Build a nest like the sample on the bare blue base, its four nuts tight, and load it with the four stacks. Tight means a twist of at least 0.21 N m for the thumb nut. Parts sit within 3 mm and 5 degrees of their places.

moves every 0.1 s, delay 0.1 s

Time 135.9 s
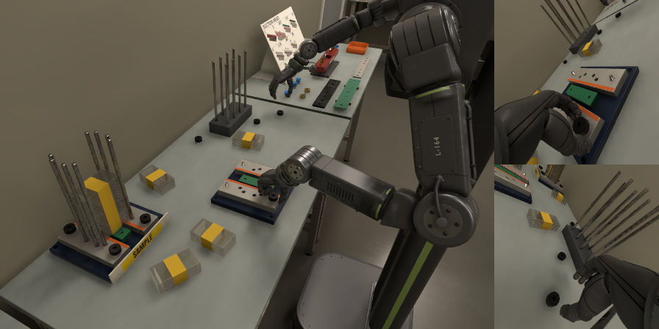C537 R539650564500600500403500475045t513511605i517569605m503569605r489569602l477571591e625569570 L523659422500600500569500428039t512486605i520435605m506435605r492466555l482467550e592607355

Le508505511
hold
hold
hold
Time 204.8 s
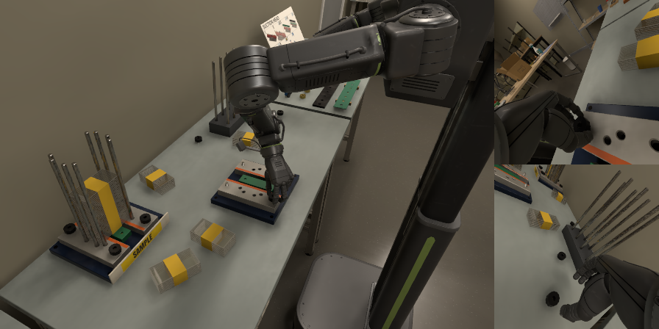C537 R539650564500600500403500475045t513511605i517569605m503569605r489569602l477571591e625569570 L523659424501600500462500592022t519479604i521442606m502447605r491464547l482465543e506562398

Lt496508500i500493500m501490500r500501503l500501503
Lt495511500i499492500m501486500
Lt496507500m502489500r500502506
Lm502496500r500500503l501501504
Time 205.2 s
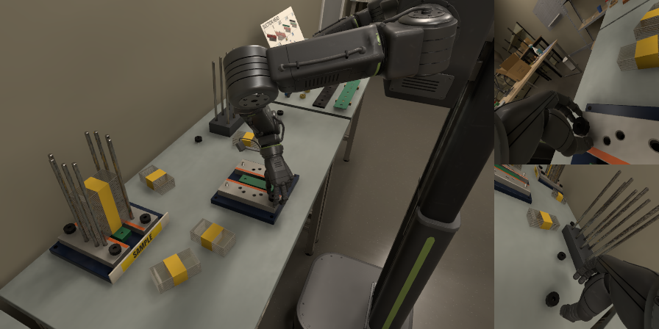C537 R539650564500600500403500475045t513511605i517569605m503569605r489569602l477571591e625569570 L523659423501600500462500593040t515488604i521435606m503435605r491465550l481465545e506562398

Lr500500503l500501503
Lt499499500r500500502l500500502
Ll500500501
hold
Lr500500501
Ll500500501
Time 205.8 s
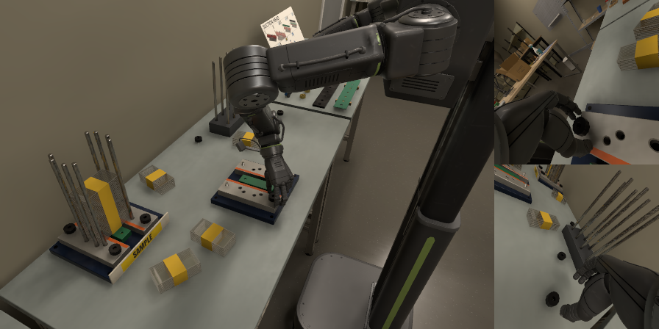C537 R539650564500600500403500475045t513511605i517569605m503569605r489569602l477571591e625569570 L523659423501600500462500593042t513488604i520433606m505433605r491466555l482466549e506562398

hold
Lr500501501
Ll501501501
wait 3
L501497499
L501494499
L501488499
L500484499
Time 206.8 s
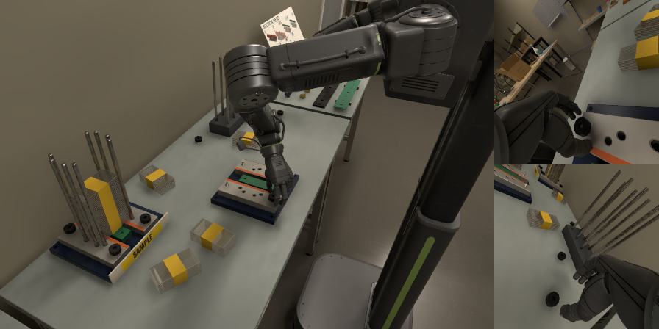C537 R539650564500600500403500475045t513511605i517569605m503569605r489569602l477571591e625569570 L523658423501600500462500593042t513488604i520433606m505433605r491467556l482467550e506561398

L499480500501499501500e497480499
L498478500501497501500e497476502
L495476502500493500500e498477500
L493474504500488500500e499481495
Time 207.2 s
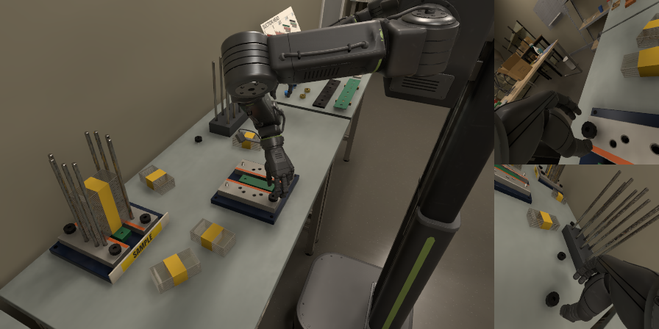C537 R539650564500600500403500475045t513511605i517569605m503569605r489569602l477571591e625569570 L522651424500600501461499592042t513488604i520433606m505433605r491467556l482467550e505555397

L490473506500484500500e499482491
Re499502500 L488472507500482500500e500480493
Re499500500 L487472507500482500500e500478495
L487472507500482500500e501478496
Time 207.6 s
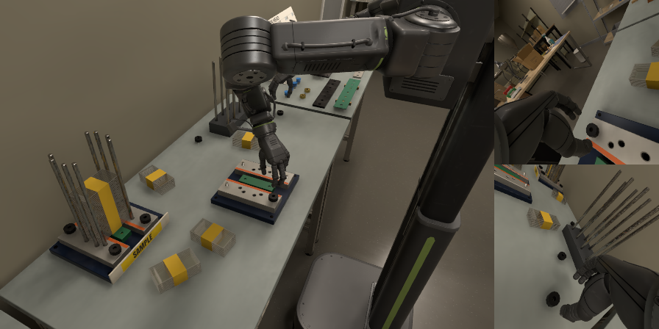C537 R539650564500600500403500475045t513511605i517569605m503569605r489569602l477571591e626569570 L519642426500600501444499583042t513488604i520433606m505433605r491467556l482467550e504548394

L491479505500486500500
L494485504500490500500
L497491502500494500500
L499496500
